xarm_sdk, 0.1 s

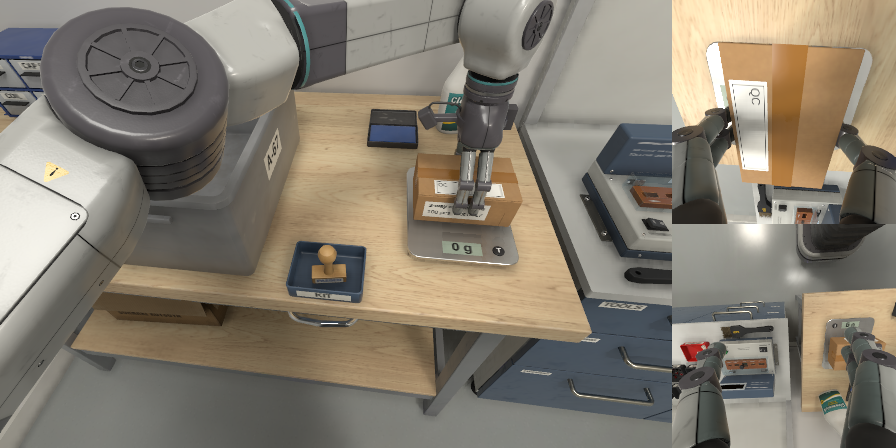R 489 -362 296, 0 0 -100, 0 100 0, 126, tips 0 -75 146, 12 74 147, -12 74 147. L 649 -126 79, -3 -3 -100, 100 -1 -3, 93, tips 0 57 146, 12 -53 147, -12 -53 147. Camera 225 9 453, 64 11 -76, 13 -99 -4
right.set_servo_cartesian([488.7, -362.5, 296.4, -180.0, -0.1, 180.0])
right.set_gripper_position(850)
right.move_thumb(0.0, -74.9, 145.6)
right.move_index(11.5, 73.6, 146.7)
right.move_middle(-11.5, 73.6, 146.7)
left.set_servo_cartesian([649.3, -125.8, 79.1, -178.0, 1.8, 89.4])
left.set_gripper_position(628)
left.move_thumb(0.0, 57.3, 145.8)
left.move_index(11.5, -53.0, 146.8)
left.move_middle(-11.5, -52.9, 146.8)

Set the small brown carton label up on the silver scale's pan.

right.set_servo_cartesian([488.6, -362.5, 296.5, -179.9, -0.1, 180.0])
left.set_servo_cartesian([650.0, -126.4, 74.5, -178.1, 1.8, 89.4])
left.set_gripper_position(527)
left.move_thumb(0.0, 36.1, 145.9)
left.move_index(11.5, -35.0, 146.8)
left.move_middle(-11.5, -34.4, 146.8)
